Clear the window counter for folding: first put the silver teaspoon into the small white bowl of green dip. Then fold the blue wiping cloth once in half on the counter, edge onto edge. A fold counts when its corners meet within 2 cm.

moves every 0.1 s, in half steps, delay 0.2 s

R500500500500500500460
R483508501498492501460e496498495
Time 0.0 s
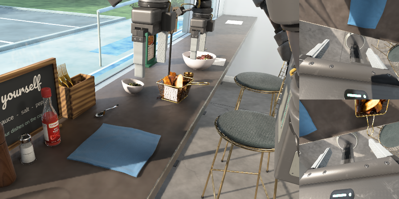C525 R544566488500600500540500592110e595500524 L501550395500600500540500592110e541489345

R454520504495478504460e484504493
R425532506492464506500e464520493
R408540510491456508460e449532495
R396546512492454509460e443536490
R394546512492452512465e442536485
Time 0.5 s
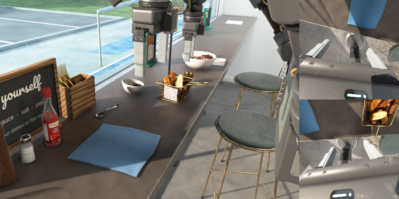C525 R533571489498600496523504597075e592501522 L501550394500600500540500592110e541488345

R394548509490450513500e441540481
R395546510491448515500
R395548510493450516500
R395550510494450518500
R397554509494450518500
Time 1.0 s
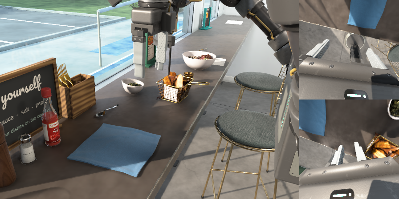C525 R507582491493599486479512597032e576511518 L501550395500600500540500592110e541489345

R398558511495450519500
R402562510495450519500
R405568510495450522500
R414572508495452522500
R425576509498454523500
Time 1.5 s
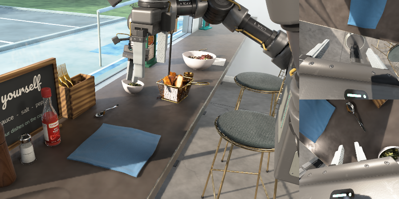C525 R482597494487596476439511578032e560526508 L501550395500600500540500592110e541489345

R439572508498460520500
R455562505498468517500
R473542501499480511500
R488518502
R497502500
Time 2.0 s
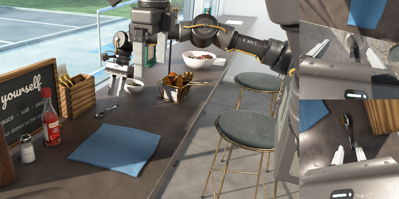C525 R466614495482593468414501552032e549547502 L501550395500600500540500592110e541489345

hold
hold
R500518500500498500500
R499536498500496500500 L500500500
R500542497
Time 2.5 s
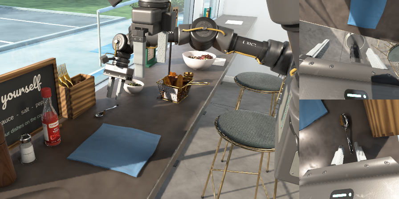C525 R465615495481593468414500550032e549550502 L501550395500600500540500592110e541489345

R499534498
R502528499
R502520499
R501510502e502498509
hold
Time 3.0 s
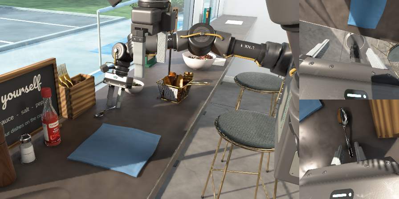C525 R465624495482593467413500549032e548555502 L501550395500600500540500592110e541489345

hold
hold
R500500500500500500468
hold
hold
hold
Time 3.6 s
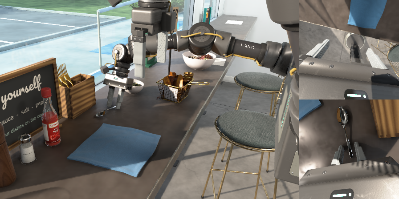C525 R465625495482593467413500549030e548555503 L501550394500600500540500592110e541488345

hold
hold
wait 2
R504470505502504499500
R508436509502510499500
R515404519502518496500
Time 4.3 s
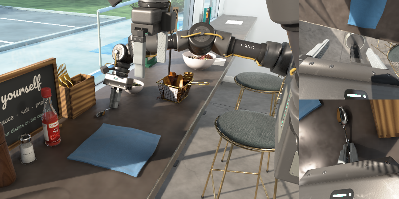C525 R465625495482593467413500549007e548555503 L501550395500600500540500592110e541488345

R530402527502528493500
R545412546505544491500
R557432564506560488500
R566460578506570488500
R571482584505574491500
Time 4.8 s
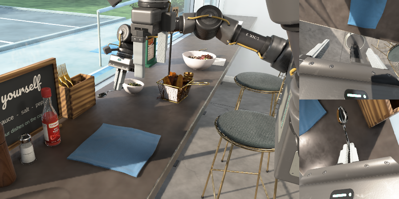C525 R470605501479594474425502566007e554538507 L501550394500600500540500592110e540488345

R575496586505574493500
R574498584505574496500
R571504581504574499500
R565510574504570502500
R550522555503560503500
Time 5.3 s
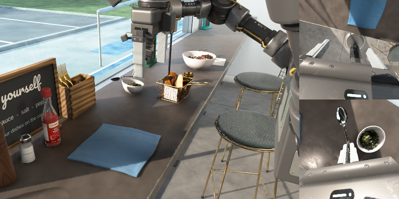C525 R488600522475596493479502598007e569528527 L501550395500600500540500592110e540488345

R534530539501548504500
R518524519500526503500
R505510506500510500500
hold
R500500497
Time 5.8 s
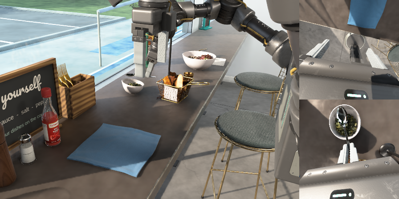C525 R499605535472596507526500597007e579530540 L501550395500600500540500592110e541488345

hold
R502510499
R500528497
R499540496
R499540496
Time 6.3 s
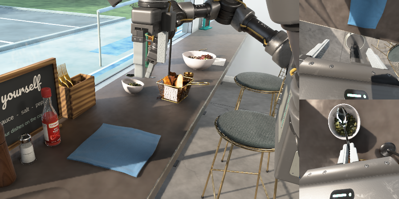C525 R499605534473596508526500596007e579531540 L501550394500600500540500592110e541488345

R499532498
R502526499
R502516499
hold
R500502500
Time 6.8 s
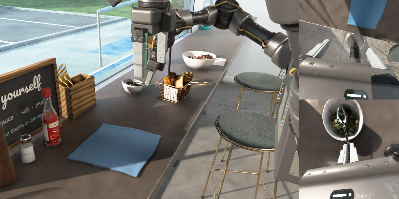C525 R499614534473596508526500596007e577536542 L501550395500600500540500592110e541488345

hold
hold
hold
hold
hold
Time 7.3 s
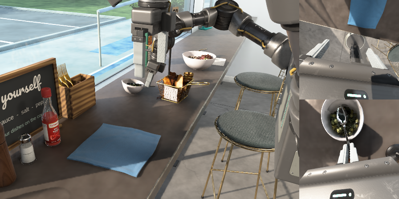C525 R499615534473596508526500596007e577537542 L501550394500600500540500592110e541488345

hold
hold
R500500500500500500519
hold
hold
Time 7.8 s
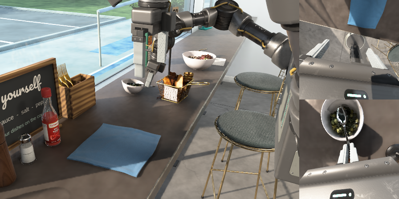C525 R499615534473596508526500597007e577537542 L501550395500600500540500592110e541488345

hold
hold
hold
hold
hold
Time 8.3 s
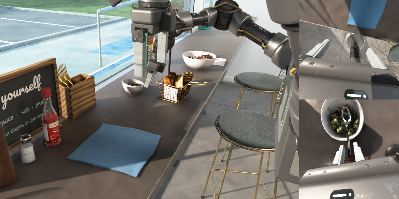C525 R499615534473596508526500596026e577537542 L501550395500600500540500592110e541488345

hold
hold
hold
hold
hold
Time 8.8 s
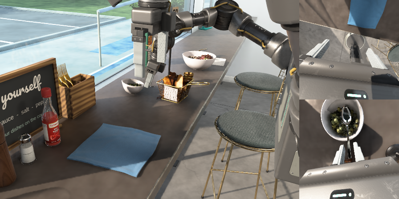C525 R499615534473596508526500596026e577537542 L501550395500600500540500592110e541488345

R502476499e505480493 L482524507500498500460e491506502
R502452499 L463552512502498499460e471518503
R499428498499500498500 L444576517503498497460e446534503
R497422500498500494500 L435588519504498499460
R497418500498500491500 L431594520504496499460
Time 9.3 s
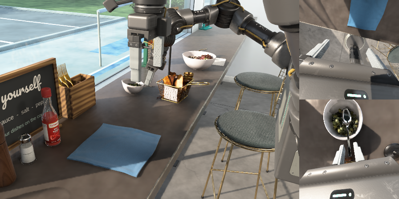C525 R500611534472596508526500597026e578533541 L498554396500600500539500592104e538490346

R500422500498500491500 L434598520504496499460
R502434499498500491500 L438598519506496501465
R503446500499500493500 L444600520506496501500
R500470500499500496500 L448602519506496501500e434572507
R500488500 L451606516504496499500e431584504
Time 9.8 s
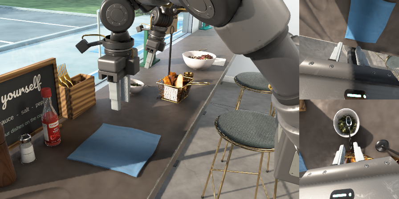C525 R499592534478597506526500597026e577524532 L482578401502600503537496593032e520503348

L457604514504498499500e440582502
L466600512504498499500e449578500
R501500502 L478584508e459570494
L487566503503498500500
L493536501
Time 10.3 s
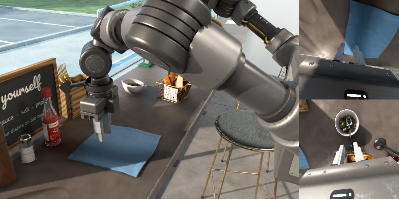C525 R499588534480598505526500597026e575522529 L470604404503600507534493594026e505522350

hold
hold
hold
hold
hold
